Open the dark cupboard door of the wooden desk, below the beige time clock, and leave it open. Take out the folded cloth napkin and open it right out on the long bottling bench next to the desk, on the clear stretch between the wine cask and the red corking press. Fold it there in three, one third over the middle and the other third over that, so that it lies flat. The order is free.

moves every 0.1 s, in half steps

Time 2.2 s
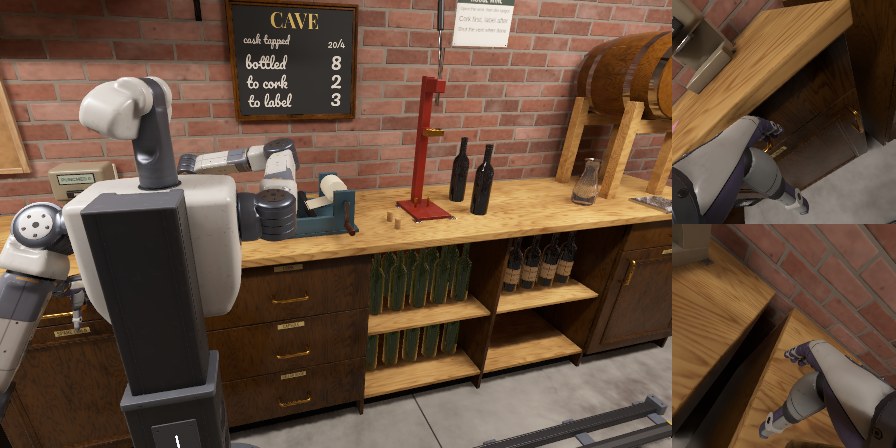C523 R372627563500600500477500597096t515488623i521606624m504606625r487607622l472604602e460566527 L319671469500600500523500403096t515512623i521394624m504394625r487393622l472396602e339648369

Lt500499500i500501500m500501500r500501500l500501500
R497488495 L495498496500502500500t500489501i500512501m500512500r500512500l500509505
R496468488 L490496489501508502500t500488501i500514501r500512500l500508504
R491442478 L484492481503514501500t500486501i500513500m500512500r500512500
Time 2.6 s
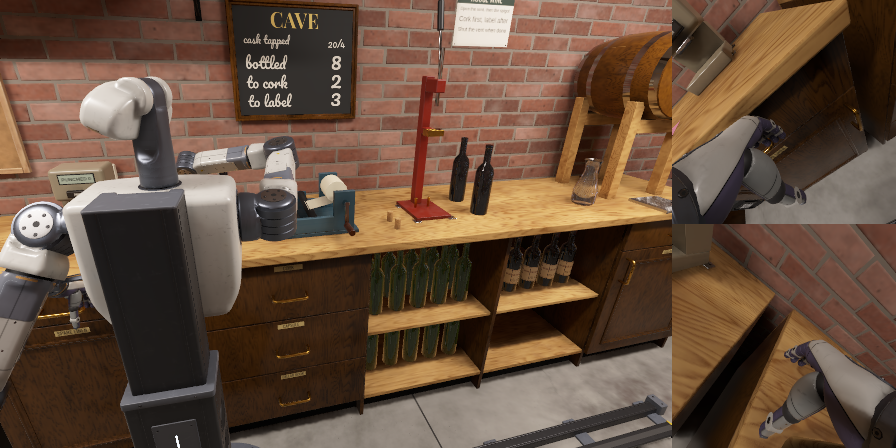C523 R372623562500600500477500597096t515488623i521606624m504606625r487607622l472604602e460564526 L318670468499600500519501402080t515501624i521407625m504405625r487404622l472404607e338646367

R486420469 L477488473505518502500t500487500i500512500m500512500r500512500l501511503
R483404464 L473484469505520502500t500488500i500512500m500512500r500512500l500513502
R484400461 L472482467505522502500t500488500i500512500m500512500r500512500l500512501
R488402459 L474478471505522502500t500496500i500505500m500506500r500505500
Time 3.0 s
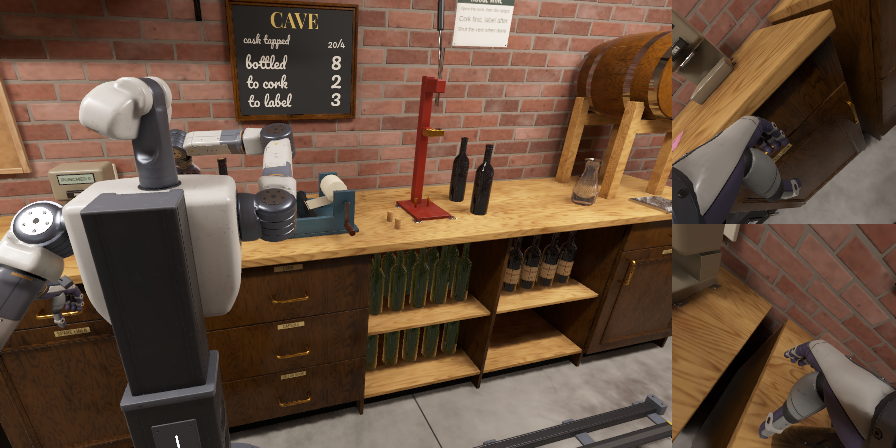C523 R369604554500600500477500597096t515488623i521606624m504606625r487607622l472604602e459555524 L312667462499600504505504400051t515487625i521422625m504419625r488419622l473420610e333638359

R492406454 L476474474506522503500t500497500i500504500m500505500r500505500l500501499
R498410447 L479466477507522505500t500497500m500504500r500504500l500501500
R501412441 L481460481507522505500e492476484
R505414436 L485452483507520505500t500495500i500503500e502498499
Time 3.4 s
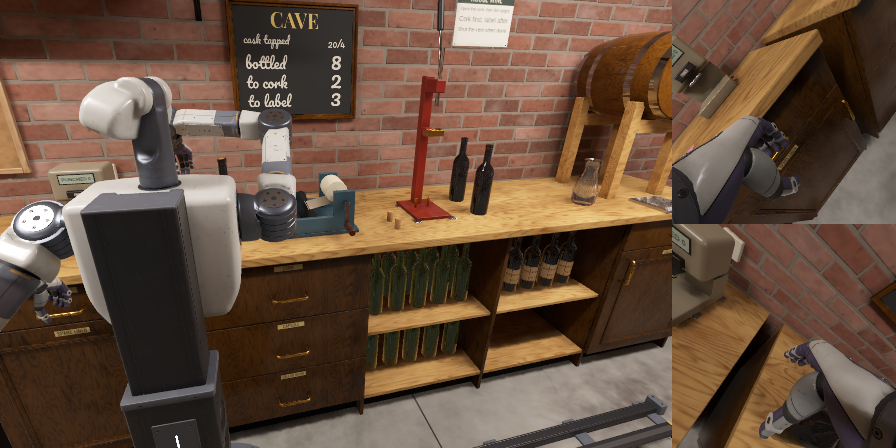C523 R368585543500600500477500597096t515488623i521606624m504606625r487607622l472604602e458544520 L308660458496599510489509401045t515484625i521424625m504424625r488423622l473421609e330630354

R507418436 L487446489507520505500t501486498i500507499m500504499e499504503
R509420435 L489442492507520505500t500499500i500499500m499500500e495510507
R511422434 L489440492508520507500t500503500m500499500e492514515
R514424432 L489440492510520506500e489508513
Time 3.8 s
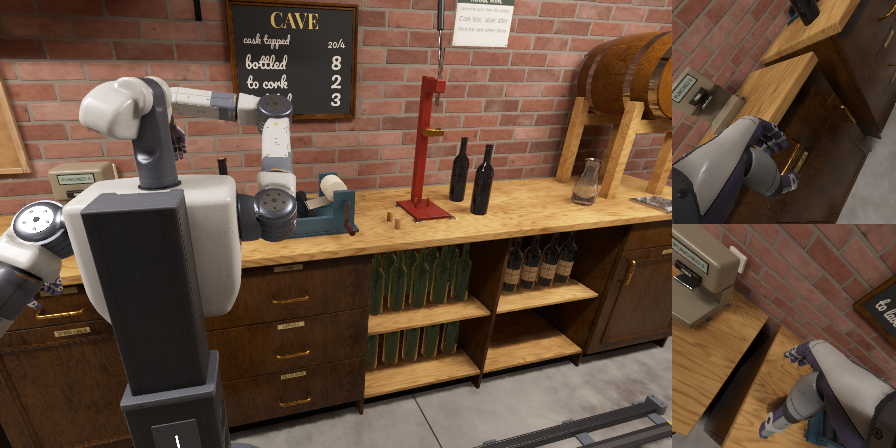C523 R370569529500600500477500597096t515488623i521606624m504606625r487607622l472604602e458535514 L305647456494598517474515404041t515480624i521424625m504424625r488423622l473422610e330632356

R520426429 L490438489510520506500e480496508
R529434426e517454467 L488440490507520505500
R538444422e531444455 L489440492507520505500
R546450420e540440450 L489438492508520507500
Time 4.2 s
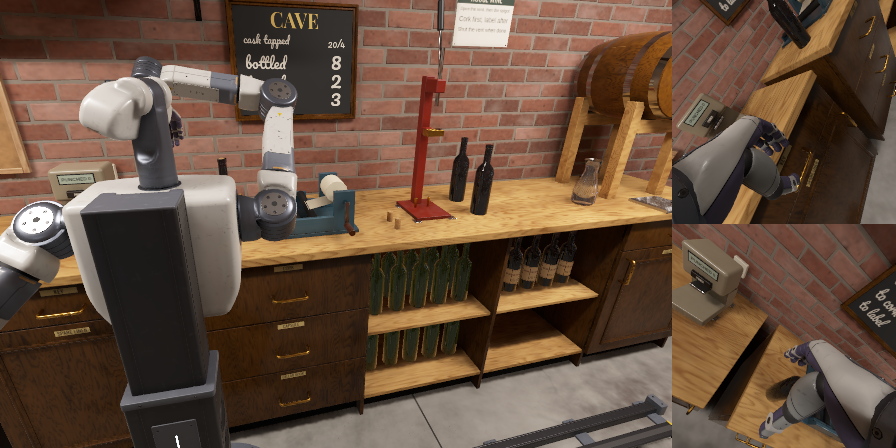C523 R377556514500600500477500597096t515488623i521606624m504606625r487607622l472604602e462524507 L303634454493597524460519410043t515482624i521424625m504424625r488423622l473422610e324630357

R550456418e546442445 L489438492508518507500
R546462429e539454453 L492446493507516505500
R537472445 L493458495506514503500
R521484467 L494476497
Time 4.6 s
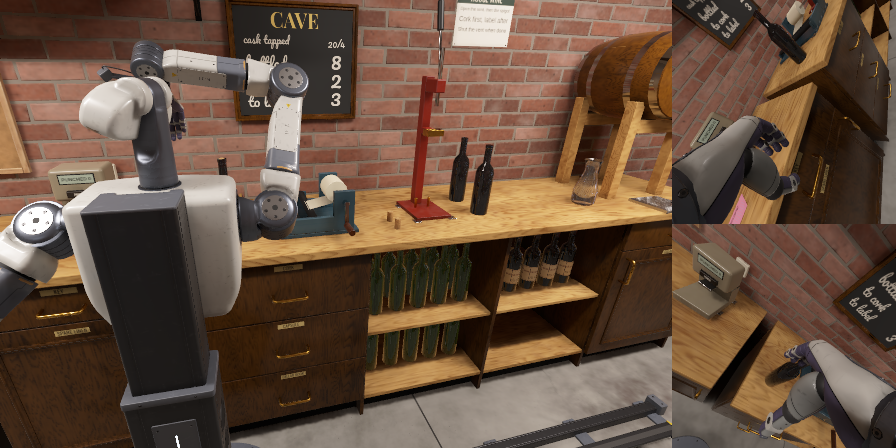C523 R385549500500600501477499597096t515488623i521606624m504606625r487607622l472604602e470515498 L301624453492595530450522416043t515482624i521424625m504424625r488423622l473422610e318628359

L496490500
L499498503500502500500
hold
R500500500
B500499500
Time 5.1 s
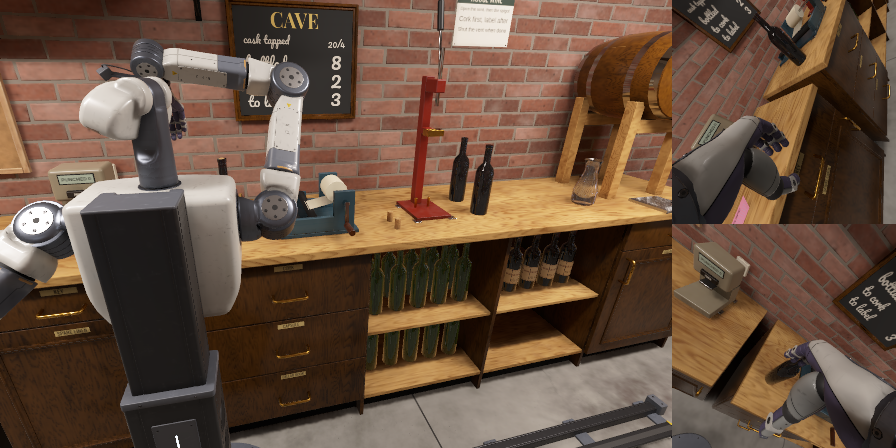C523 R386549499500600500477500597096t515488623i521606624m504606625r487607622l472604602e471515497 L301623453492595530449522417043t515482624i521424625m504424625r488423622l473422610e317628360

B500491501
B501477503
B502461505
L510496502 B501449506
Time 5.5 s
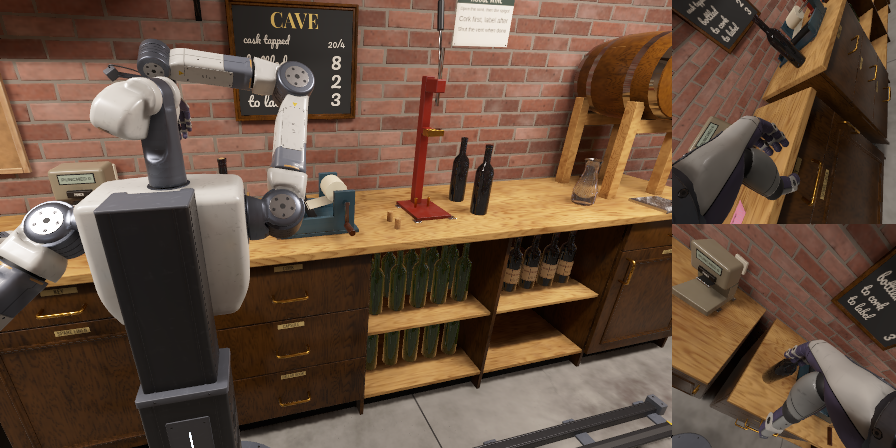C523 R391549501501600500476500597096t515488623i521606624m504606625r487607622l472604602e478515500 L307624454493595530450522417043t515482624i521424625m504424625r488423622l473422610e326628361

B501442506
B501440506
B501444506
B501453506
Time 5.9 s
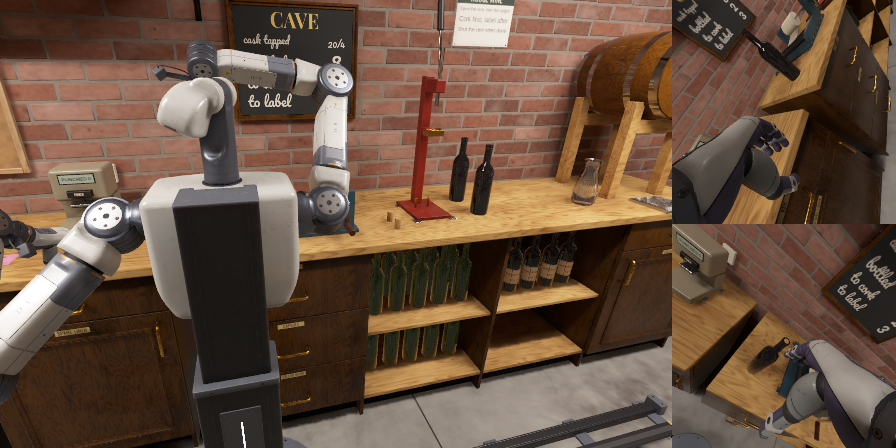C523 R416549507500600500475500597096t515488623i521606624m504606625r487607622l472604602e500515507 L332623459491595530451522416043t515482624i521424625m504424625r488423622l473422610e351628366

B500467504
B500482502
hold
hold
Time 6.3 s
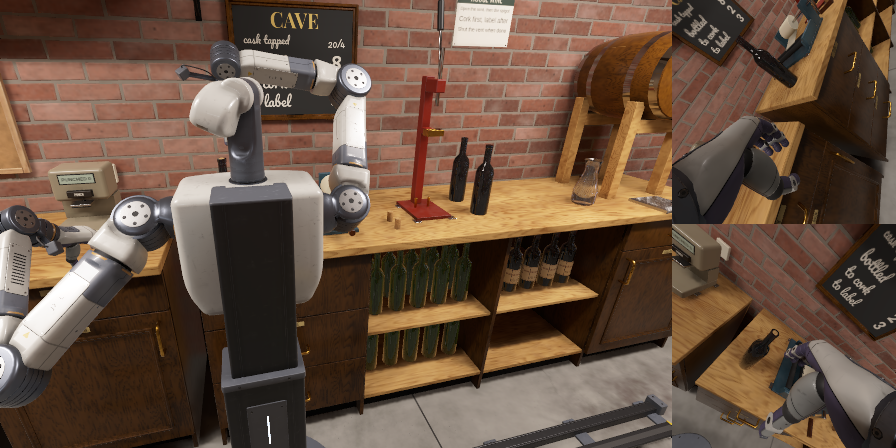C523 R425549510500600500474500596096t515488623i521606624m504606625r487607622l472604602e509515510 L342623460491595530452522415043t515482624i521424625m504424625r488423622l473422610e360628367

hold
hold
L505498502
hold
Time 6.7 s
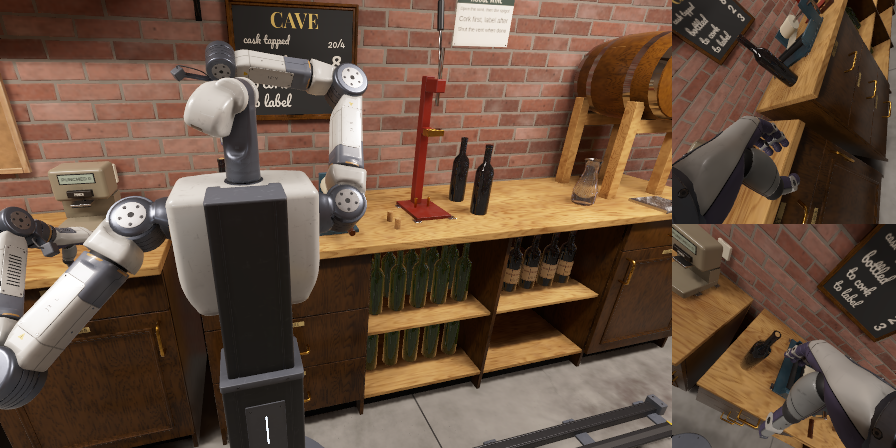C523 R423549509500600500474500596096t515488623i521606624m504606625r487607622l472604602e508515510 L340623460491595530452522415043t515482624i521424625m504424625r488423622l473422610e360628367

hold
hold
hold
hold
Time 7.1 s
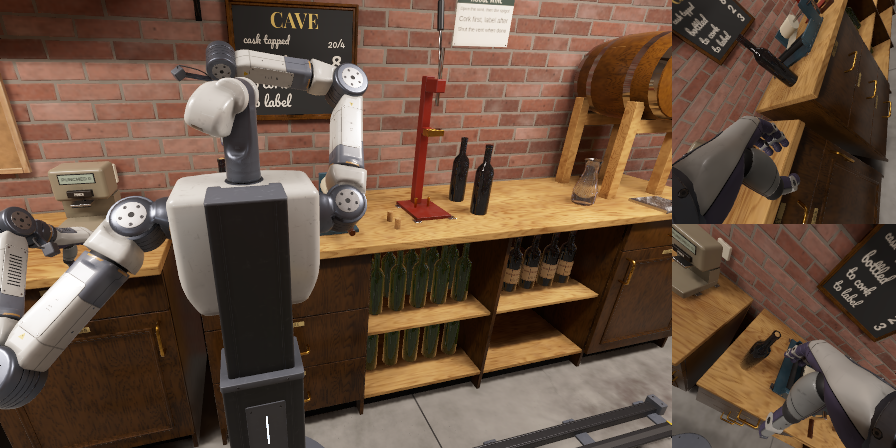C523 R423549509500600500474500597096t515488623i521606624m504606625r487607622l472604602e508515510 L340624460491595530452522415043t515482624i521424625m504424625r488423622l473422610e360628367

hold
R500504500 L500504500
R500512500e500512500 L500512500e500512500
R500522500e500524500 L500522500e498522501
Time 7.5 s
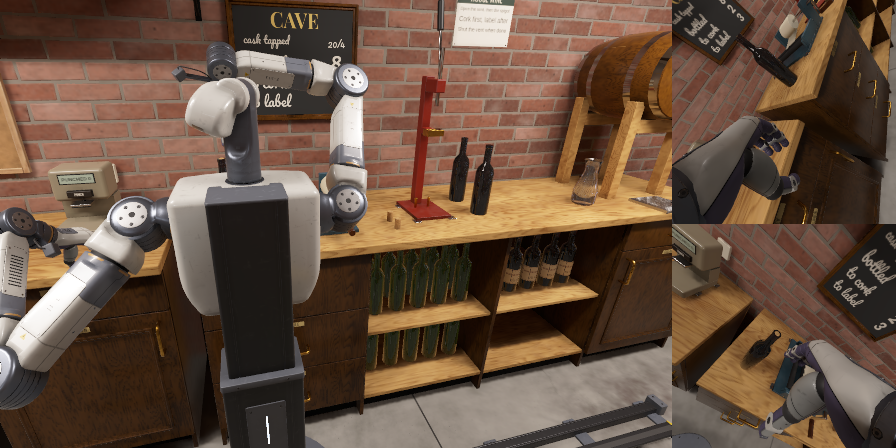C523 R423550509500600500474500597096t515488623i521606624m504606625r487607622l472604602e509515510 L340625460491595530452522415043t515482624i521424625m504424625r488423622l473422610e360629367

R500530500e500532500 L500530500e498532501
R500536500e500536500 L500536500e500536500
R500544500e500542500 L500544500e502542499
R500554500e501548502 L500554500e506548499
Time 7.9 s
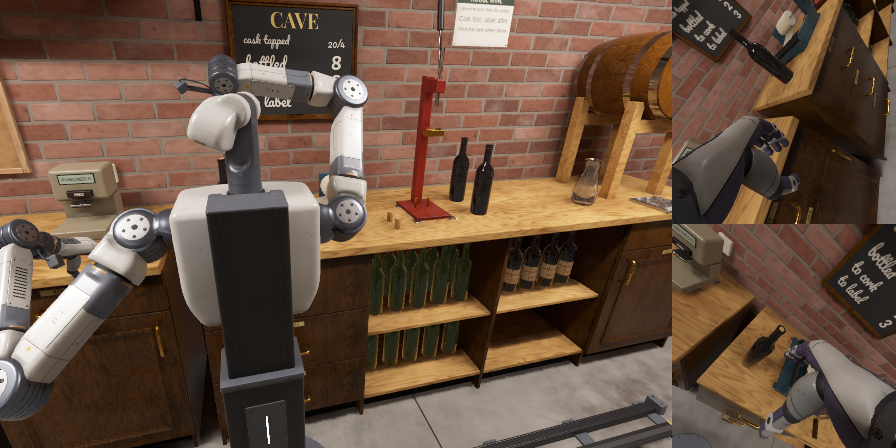C523 R423557509500600500474500596096t515488623i521606624m504606625r487607622l472604602e509523510 L340632460491595530452522415043t515482624i521424625m504424625r488423622l473422610e360636367

R498554501e499548503 L500554500e506548499
R500548500e501546502 L500548500e503546501
R500544500e500544500 L500544500e500544500
R500544500e500544500 L500544500e500544500
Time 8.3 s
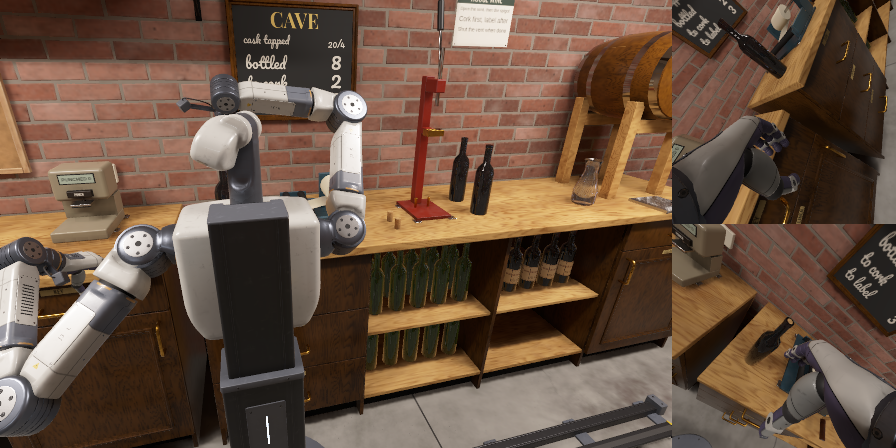C523 R423568509500600500474500596096t515488623i521606624m504606625r487607622l472604602e509533511 L340643460491595530452522415043t515482624i521424625m504424625r488423622l473422610e361646367

R500544500e500544500 L500544500e500544500
R500542500e500542500 L500542500e498542501
R500544500e500544500 L500542500e500544500
R500542500e500544500 L500542500e498544501
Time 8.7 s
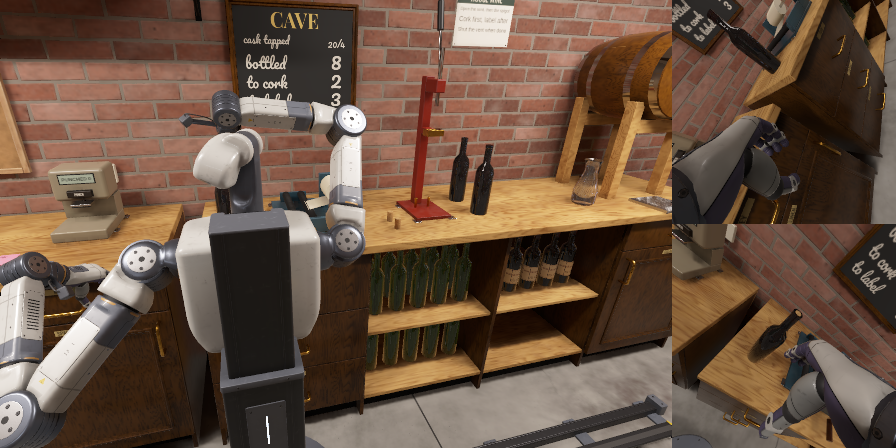C523 R423577509500600500474500597096t515488623i521606624m504606625r487607622l472604602e509542511 L340652460491595530452522415043t515482624i521424625m504424625r488423622l473422610e361655367

R500544500e500544500 L500544500e500544500
R500542500e500544500 L500544500e500544500
R500542500e500544500 L500542500e498542501
R500544500e500544500 L500542500e500544500
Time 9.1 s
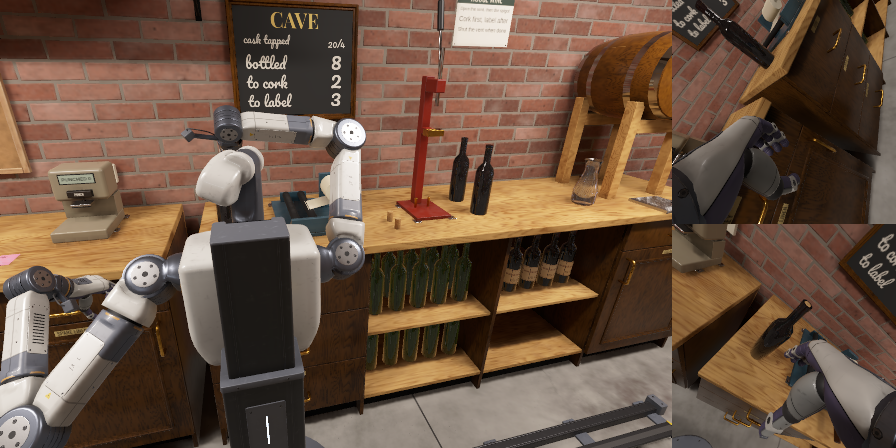C523 R423586509500600500474500597096t515488623i521606624m504606625r487607622l472604602e508551511 L340661460491595530452522415043t515482624i521424625m504424625r488423622l473422610e361664367

R500544500e500542500 L500542500e500542500
R500540500e500542500 L500542500e500542500
R500542500e500542500 L500544500e500542500
R500542500e500542500 L500542500e498542501
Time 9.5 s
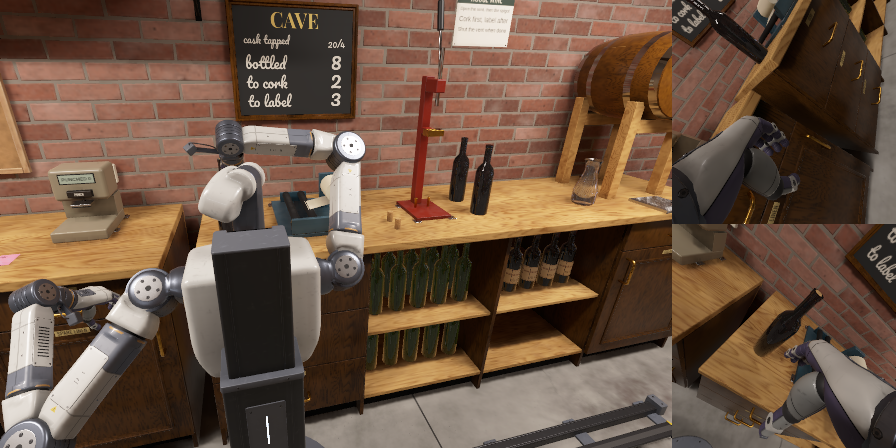C523 R423595509500600500474500597096t515488623i521606624m504606625r487607622l472604602e508560511 L340670460491595530452522415043t515482624i521424625m504424625r488423622l473422610e361673367

R500542500e500542500 L500542500e500542500
R500542500e500542500 L500542500e500542500
R500544500e500542500 L500544500e500542500
R500542500e500542500 L500542500e500542500
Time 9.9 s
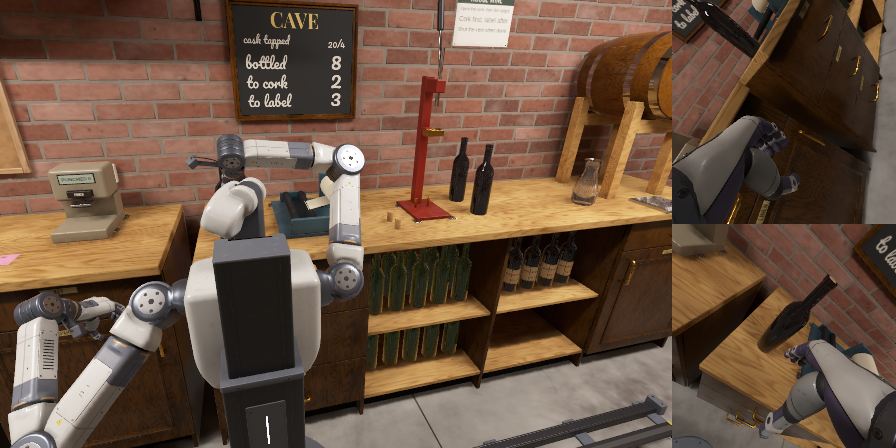C523 R423604509500600500474500596096t515488623i521606624m504606625r487607622l472604602e508568511 L340679460491595530452522415043t515482624i521424625m504424625r488423622l473422610e361682367

R500538500e500542500 L500538500e498540501
R500540500e500542500 L500540500e498542501
R500542500e500542500 L500542500e500542500
R500542500e502542499 L500542500e500542500
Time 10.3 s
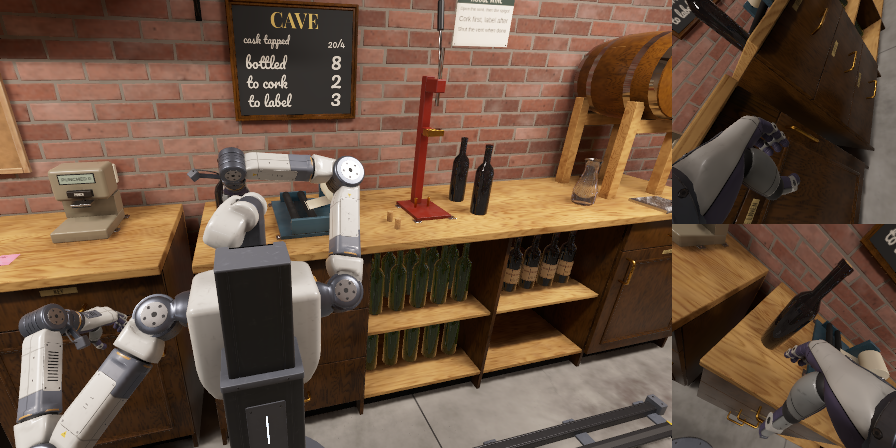C523 R423612509500600500474500597096t515488623i521606624m504606625r487607622l472604602e508577511 L340687460491595530452522415043t515482624i521424625m504424625r488423622l473422610e361690367

R500542500e502542499 L500542500e500542500
R500538500e501542497 L500538500e497540499
R500532500e500540496 L500532500e492538502
R500524500e498532496 L500522500e492530502
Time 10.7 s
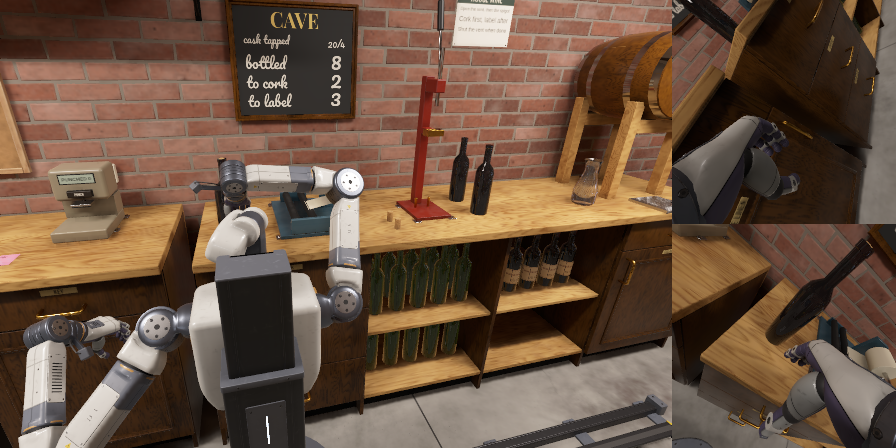C523 R423620509500600500474500597096t515488623i521606624m504606625r487607622l472604602e509585510 L340695460491595530452522415043t515482624i521424625m504424625r488423622l473422610e360699367

R500514500e499518498 L500514500e496518502
hold
hold
hold
hold
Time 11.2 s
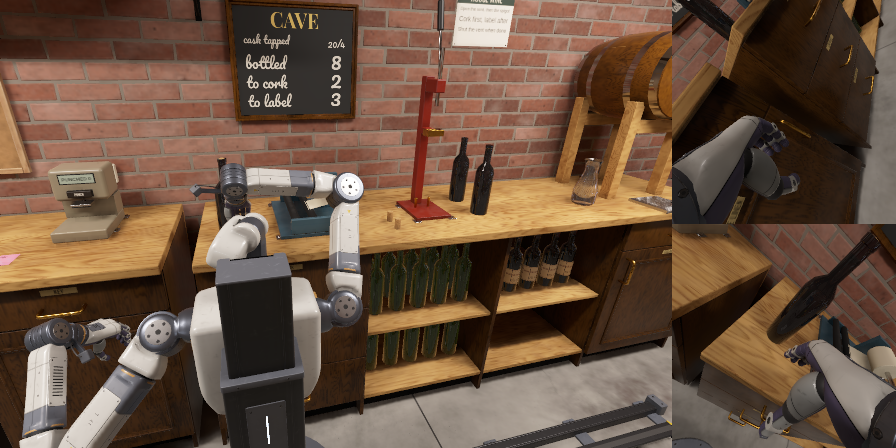C523 R423621509500600500474500597096t515488623i521606624m504606625r487607622l472604602e508588510 L340696460491595530452522415043t515482624i521424625m504424625r488423622l473422610e360701367

L505504506503506505500
L509508513507512510500
L515512521510520515500
L520516526512526519500
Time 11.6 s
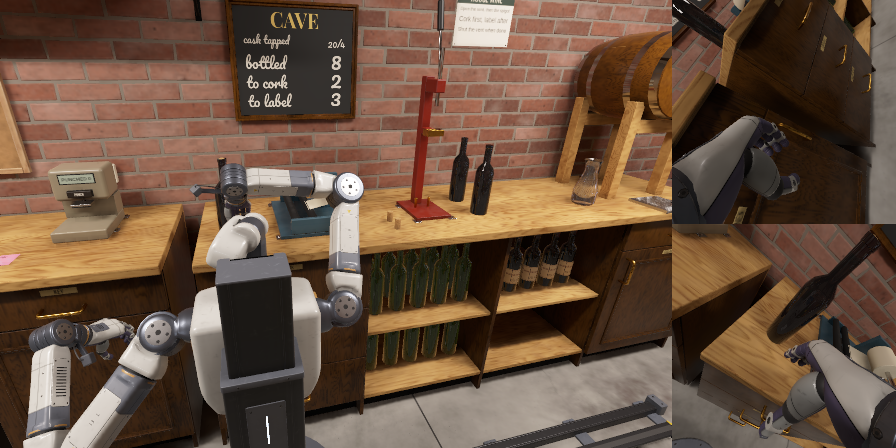C523 R423621509500600500474500597096t515488623i521606624m504606625r487607622l472604602e509588510 L342698463488593534444522420043t515482624i521424625m504424625r488423622l473422610e360703369

L522518529515530519500
L522518529515530519500
L522518529515530521500
L522518529515530521500
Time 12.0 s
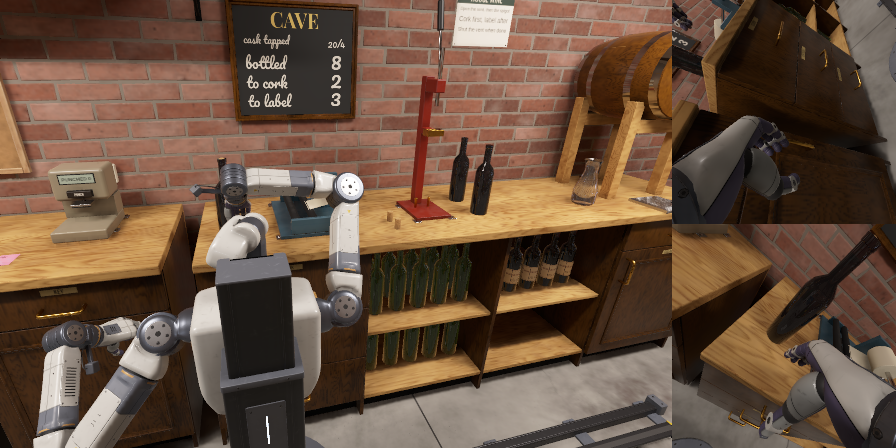C523 R423622509500600500474500597096t515488623i521606624m504606625r487607622l472604602e509588510 L346701469483587547425520437043t515482624i521424625m504424625r488423622l473422610e361707372

L522518529515528519500
L520518530513528520500
L519518528514530522500
L519518528515530521500
